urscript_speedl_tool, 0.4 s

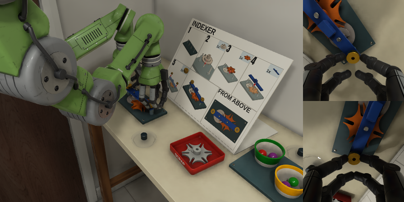R 5 512 729, 7 100 -4, 54 0 84, 19, tips 18 -16 146, 18 19 146, -18 6 142, -18 -5 142. L -94 510 879, 1 99 14, -100 0 8, 26, tips 17 19 146, 18 -23 147, -18 -11 144, -18 11 144. Base. Camera 569, -1 56 83, 100 1 0

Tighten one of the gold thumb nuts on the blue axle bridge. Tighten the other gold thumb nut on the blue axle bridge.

speedl(in_tool([-0.001, 0.001, 0.001, 0.00, 0.00, 0.00]), a=5) # right
rq_move(247) # right
set_thumb([0.000, 0.000, 0.000]) # right
set_index([0.000, 0.000, 0.000]) # right
set_middle([0.000, 0.000, 0.000]) # right
set_ring([0.000, 0.000, 0.000]) # right
speedl(in_tool([-0.002, 0.001, 0.001, -0.01, 0.01, -0.02]), a=5) # left
rq_move(182) # left
set_thumb([0.000, 0.001, 0.000]) # left
set_index([0.000, 0.006, 0.000]) # left
set_middle([0.000, -0.011, 0.003]) # left
set_ring([0.000, 0.011, 0.001]) # left
set_base([0.000, 0.000, 0.000])
